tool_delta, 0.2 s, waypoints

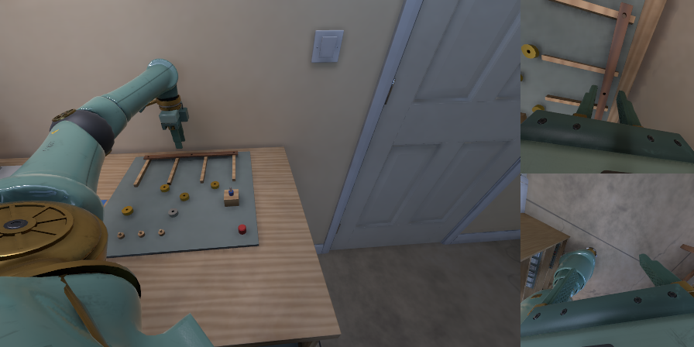R 536 211 -201, 0 100 0, 73 0 -69, 110. L -273 379 634, 0 100 0, -9 0 100, 36. Base. Camera 1309, 0 63 77, 100 0 0

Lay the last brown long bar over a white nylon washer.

R500500500 L499500532500500500500 B500500500
